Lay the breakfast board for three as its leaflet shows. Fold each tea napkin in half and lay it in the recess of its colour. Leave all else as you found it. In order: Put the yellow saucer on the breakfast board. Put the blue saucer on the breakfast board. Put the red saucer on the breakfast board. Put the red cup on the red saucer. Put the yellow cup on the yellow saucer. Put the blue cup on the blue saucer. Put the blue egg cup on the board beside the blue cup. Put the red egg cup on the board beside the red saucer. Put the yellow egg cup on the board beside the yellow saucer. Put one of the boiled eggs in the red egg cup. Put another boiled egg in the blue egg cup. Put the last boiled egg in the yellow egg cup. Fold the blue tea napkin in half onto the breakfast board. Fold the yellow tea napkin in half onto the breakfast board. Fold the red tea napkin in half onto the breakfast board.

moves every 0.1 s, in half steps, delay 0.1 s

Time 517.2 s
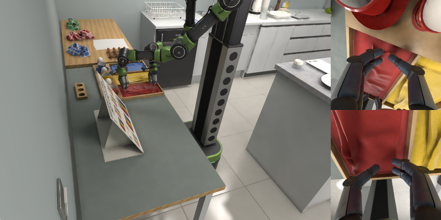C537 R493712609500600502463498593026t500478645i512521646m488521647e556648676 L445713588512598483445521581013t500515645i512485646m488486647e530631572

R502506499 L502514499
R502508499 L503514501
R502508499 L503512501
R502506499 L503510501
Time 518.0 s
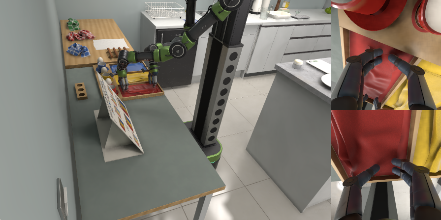C537 R493715609499600502463498593026t500478645i512521646m488521647e556648675 L444715589512598483445521581012t500513644i512485646m488485647e529630573

R502506499 L503504503503500503500t500509502i500497500m500497500
R502504499 L504504505505500502500t500509502
R502502499 L502504506505500502500t500512502i500497500m500497500
R502502499 L502504506505500502500t500512502
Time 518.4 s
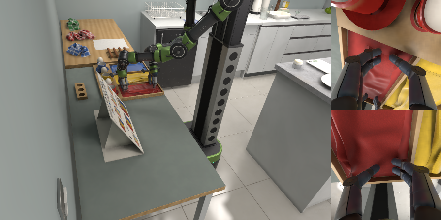C537 R494716609499600502463498593026t500478645i512521646m488521647e556648675 L444715589510598485445518582018t500517644i512482646m488482647e530631572

R500504500t500500501 L503504507505500502500t500513502i500497500m500497500
L503506507505500502500t500512502
R501504502 L503506507503500503500t500512502i500497500m500497500
L503506507503500503500t500510502
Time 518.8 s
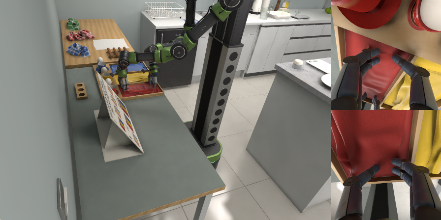C537 R494716609500600502463498593025t500479645i512521646m488521647e556648675 L444715591508599489445514582028t500524645i512479646m488479647e530631572

L503506507503500503500
Lm500501500
Rt500498501 Lt500499500i500503499m500504499
Lt500493499i500506499m500506499
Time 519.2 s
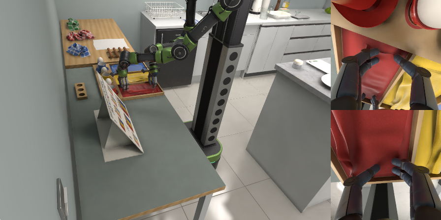C537 R494716609500600502463498593025t500479645i512521646m488521647e556648675 L444715591507599490444512582030t500526645i512478646m488479647e531632572

Lt500491498i500507498m500507498
hold
Lt500503502i500495501m500494501
Lt500507503
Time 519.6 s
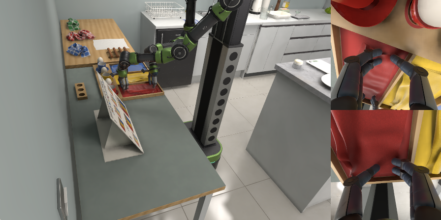C537 R494716609500600502463498593025t500478645i512521646m488521647e556648675 L444716592507599490444512582017t500518643i512483645m488484645e531632572

Rt500498501 Lt500508503
Lt500508503
L502504499t500508502m500499500
Lt500508502
Lt500508502
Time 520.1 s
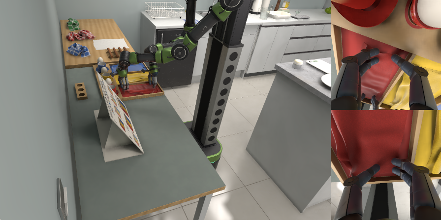C537 R494716609500600502463498593025t500478646i512521646m488521647e556648675 L444715591507599490444512582027t500522645i512477646m488478647e531632572

L504506498500500500500t500510502i500498500m500498500
L506504498503500501500t500511502
L507506497506498504500
L507508497509498505500t500509501
L506510498509498505500t500507501
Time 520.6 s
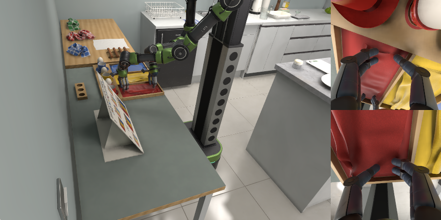C537 R494716609500600502463498593025t500478645i512521646m488521647e556648675 L444715591505600493444509582034t500527646i512476646m488476647e533633571

Rt500497501 L504510498509498505500
L504508498506498504500t500503500m500501500
L504508500t500496499i500503499m500503499
Lt500489497i500507498m500507498
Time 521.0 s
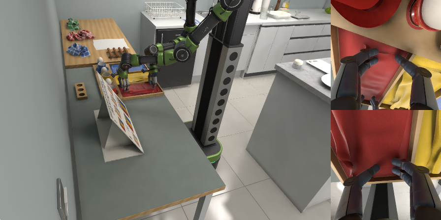C537 R494716609500600502463498593025t500478645i512521646m488521647e556648675 L444716591502600498443503582036t500529645i512476646m488476647e535635570

L506506498t500482495i500512497m500512497
L507504495t500477492i500516495m500517495
R502506499 L508502492t500482493i500514495m500515495
Rt500502499i500499500m500498499 Lt500489496i500511497m500511497
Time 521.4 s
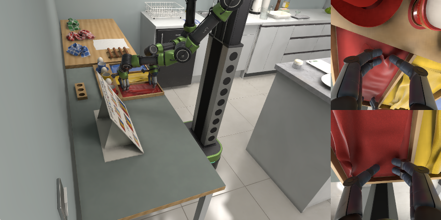C537 R493716609500600502463498593026t500478646i512521646m488521647e556648675 L444717591502600498443503582002t500508639i512489642m488490643e536635569

R504506498t500507498i500496499m500494498 L507498495t500498501i500504500m500504500
R503506497t500513496i500491498m500490497 L505498496t500502503i500500502m500501501
Rt500519492i500485495m500485495 L507498495t500504504i500498503m500500502
R503504497t500520491i500483494m500484494 L505500496
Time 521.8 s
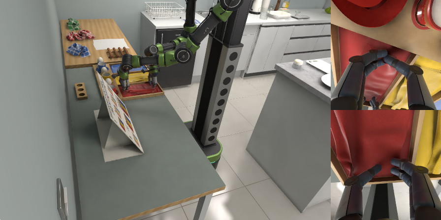C537 R494716608500600502463498593010t500487643i512515645m488514645e556648675 L445717590502600498443503582000t500505640i512494642m488493643e537636569

R504500494t500514494m500488496 L507500495t500503502m500499501
R506500493t500508498i500492498m500491498 L507500495t500499500i500501500m500501500
R504500494t500505499i500494499m500493498 L507500495t500499501m500500501
R504500494t500507497i500492497m500490496 L506502493t500495499i500504499m500503500
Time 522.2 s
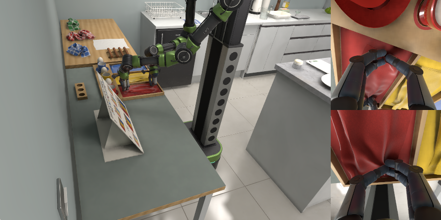C537 R494716608499600502463498593000t500498639i512506643m488506643e555648675 L446717589502600498443503582000t500508642i512493644m488494643e537636569

Rt500507497i500492497m500491496 Lt500493497i500506498m500505498
R504502494t500510495i500490496m500489495 L506502493t500486493i500511496m500511496
R504502494t500511495i500489496m500488495 L507502495t500484491i500512494m500513494
R504502494i500489495 L507500495i500511495
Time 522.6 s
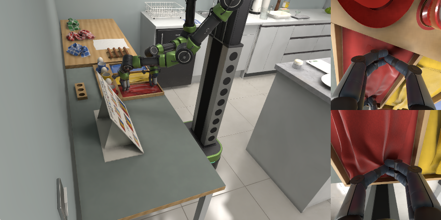C537 R494716607499600502463498593000t500498639i512506643m488506643e555648675 L446717588502600498443503582000t500504641i512498643m488497643e538636568

Rt500512494i500489495m500487494
R503502497i500488495
Li500510495
Rm500486494 Lm500512494
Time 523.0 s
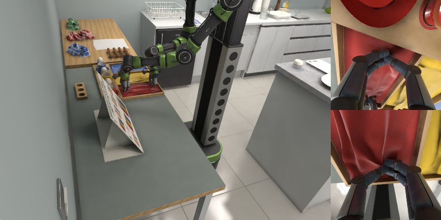C537 R494716606499600502463498593000t500498640i512505644m488506644e555648675 L447717588502600498443503582000t500504641i512499643m488497643e538637568

hold
Ri500488494 Lt500485492
Rt500513493
hold
R502498499m500486493 L503498497
R502496499 L503494497
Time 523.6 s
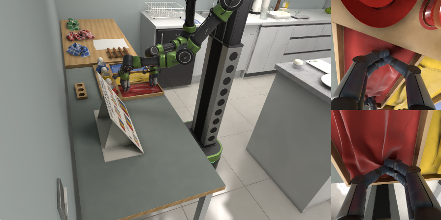C537 R494716606499600502463498593000t500498640i512505644m488505644e555648675 L447717588502600498443503582000t500503641i512499643m488497643e538637568

R504492498 L503490497
R504490498i500488494 L503488497m500513494
R506486498 L506486498
R503482497m500486493 L506482498
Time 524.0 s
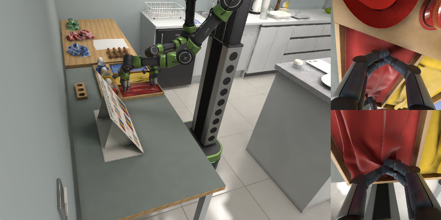C537 R495715606499600502463498593000t500500640i512504643m488504644e555648675 L447715587502600498443503582000t500503641i512499643m488497643e539637568

R503478497 L506478498i500511495
R503476497t500512494i500488494 L505476496
R504476494 L502474495
R504474494t500492506i500503503m500503503 L504470494
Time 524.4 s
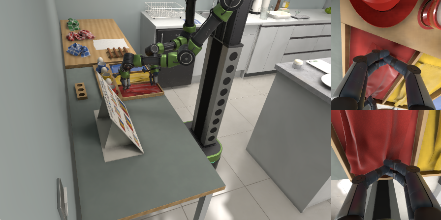C537 R495712605499600502463498593000t500500640i512504643m488503644e555648676 L447712587502600498443503582000t500503641i512499643m488497644e541638568

R506470493t500494506i500501503m500501503 L505468496
R506468493t500496504m500499502 L507468495m500513494
R504468494t500500502i500496500m500496500 L507470495
R504470494t500502499i500497499m500497499 L507472495
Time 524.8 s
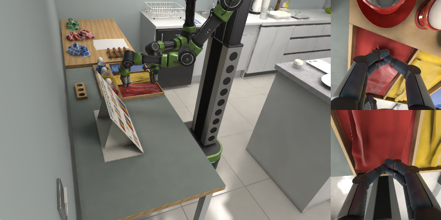C537 R495707604499600502463498593000t500495645i512505647m488505647e555648676 L448707586502600498443503582000t500503641i512499643m488497644e543639567

R502474495t500508496i500493497m500493496 L505474496t500485491
R503480497t500509496i500492497m500492496 L503478497
Rt500516491i500486493m500487493
R502492499m500487493
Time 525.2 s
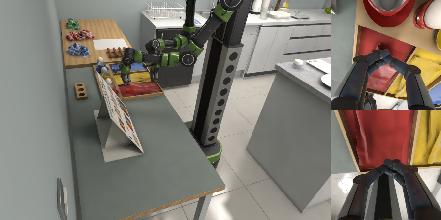C537 R496703603499600502463498593000t500497644i512503646m488503646e555648676 L448703585502600498443503582000t500503641i512499643m488497644e543639567

Rt500511494i500490495m500490495
R502498499t500512493i500488494m500488494
Rt500513493
hold
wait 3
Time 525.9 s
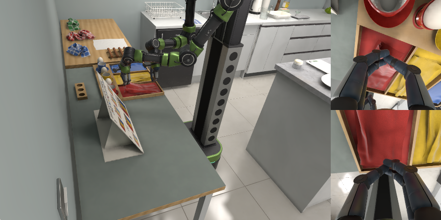C537 R496703603499600502463498593000t500499643i512503646m488503646e554648675 L448703585502600498443503582000t500503641i512499643m488497644e543639567

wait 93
R501502502
R500506504t500510495i500491495m500491495
R497512508t500497500i500502499m500502499
R493518509t500494501i500504500m500504500
R492526512t500484502i500513501m500514501
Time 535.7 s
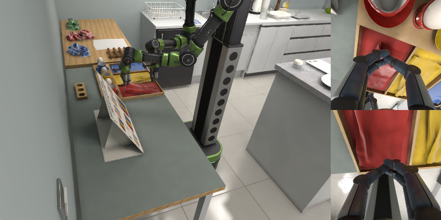C537 R495704604500600502463498593000t500497643i512505646m488505646e555648675 L448703585502600498443503582000t500503641i512499643m488497644e543639567

R490530513t500492502i500506501m500506501
R492532512t500487502i500511501m500511501
R493530509t500496500i500504500m500504500
R497528508t500488500i500512500m500512500
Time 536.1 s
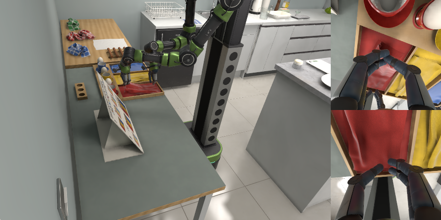C537 R493710606500600502463498593015t500483646i512515647m488515647e555648675 L448703585502600498443503582000t500503641i512499643m488497644e543639567

R498526505t500490500i500511500m500511500
R498522505497500499500t500491500
R499518503
R501516502
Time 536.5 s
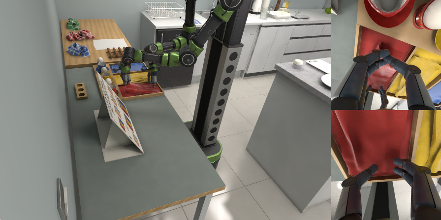C537 R493713607500600502463498593035t500473646i512525647m488525647e555649675 L448703585502600498443503582000t500503641i512499643m488497644e543639567

R501514502500500500500
R501512502
R503510501
R503508501
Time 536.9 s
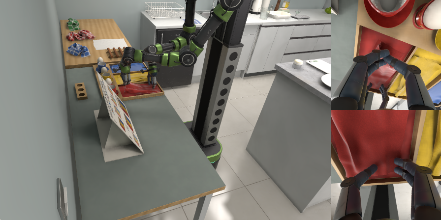C537 R492716607500600501463499593036t500473645i512526647m488526647e555649674 L448703585502600498443503582000t500503641i512499643m488497644e543639567

hold
R503506501
hold
R504506498t500504499i500496499m500496499
Rt500510497i500492498m500492498
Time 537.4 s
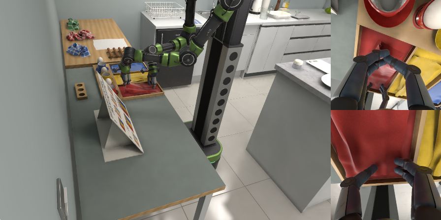C537 R492716607500600501463499593035t500473645i512526646m488526646e554649674 L448703585502600498443503582000t500503641i512499643m488497644e543639567

R505506496t500517494i500486496m500486496
Rt500521492i500483495m500483495
R505502496t500517494i500485496m500485496
R505500496t500510497
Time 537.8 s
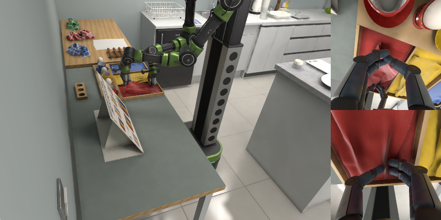C537 R493717607500600502463499593000t500494638i512509642m488509642e554649674 L448703585502600498443503582000t500503641i512499643m488497644e543639567

R505498496t500503501i500495500m500495500
R505498496t500499502i500499501m500498501
R505498496t500498503i500500501m500499501
R504500494t500498503i500500501m500500501
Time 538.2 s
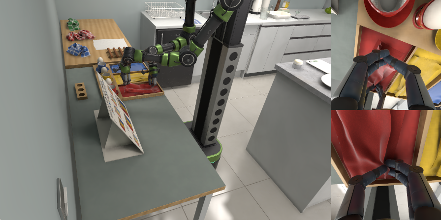C537 R493717606500600502463499593000t500494640i512508643m488508643e554649674 L448703585502600498443503582000t500503641i512499643m488497644e543639567

R504500494t500498502
R504500494t500500501i500499501m500499501
R505502496t500502500i500498500m500498500
R505502496t500504499i500496499m500496499
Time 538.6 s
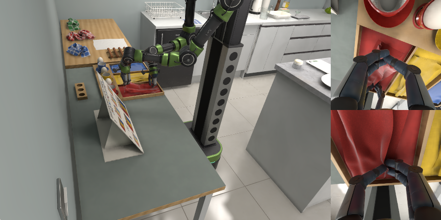C537 R494716605500600502463499593000t500494642i512507644m488507644e554649674 L448703585502600498443503582000t500503641i512499643m488497644e543639567

R505502496t500508497i500493498m500493498
R505502496t500510495i500491496m500491496
R506502493t500515492i500487494m500487494
Ri500487494m500486494
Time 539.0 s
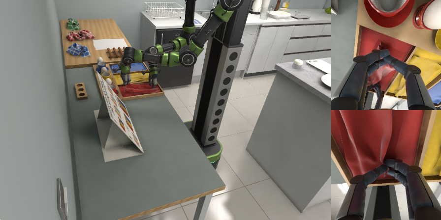C537 R494716604500600502463499593000t500495642i512506644m488507644e554649674 L448703585502600498443503582000t500503641i512499643m488497644e543639567

hold
Ri500487494
Rt500515491
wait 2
R504500498
R504496498
R504492498
R501490497
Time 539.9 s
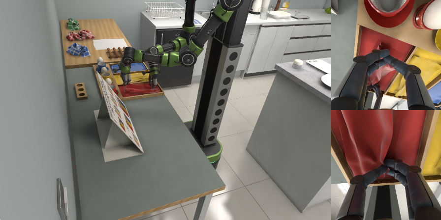C537 R494716604500600502463499593000t500495641i512506644m488506644e554649674 L448703585502600498443503582000t500503641i512499643m488497644e543639567

R501486497
R501482497i500487494
R503478497
R504476498
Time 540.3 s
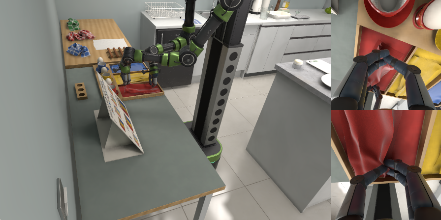C537 R494714603500600501463499593000t500495641i512506644m488506644e554649674 L448703585502600498443503582000t500503641i512499643m488497644e543639567

R504474498
R503470497 L502496499
R505468496 L502494499
R504464494 L502492499
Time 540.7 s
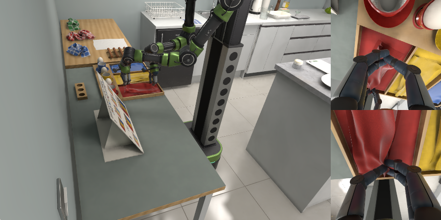C537 R494710603500600501463499593000t500495641i512506644m488506644e554649675 L448703585502600498443503582000t500503641i512499643m488497644e543639567

R504464494 L502490499
R502460495 L504486498
R502458495 L505478496503502501500
R504454494 L506470493
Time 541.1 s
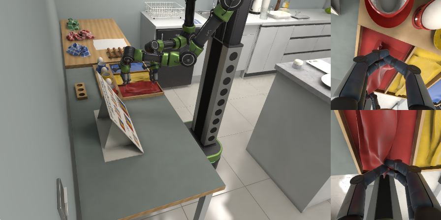C537 R495704602500600501463499593000t500495641i512506644m488506644e553649675 L448701585502600498443503582000t500503641i512499643m488497644e544639567

R505452496 L504462494503504503500
R506452498497500499500 L504460494503504501500
R504450498 L502458495503504501500
R502452499 L503456497503504501500
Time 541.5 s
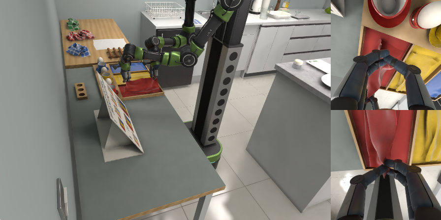C537 R495696601500600501463499593000t500495641i512506644m488506644e553649674 L448695584501600499444501583000t500503641i512499643m488497644e544640566

R501450502 L504454498
R501450502 L503452501501504502500
R502446506 L502450504500504500500
R501446508 L499448507500504500500
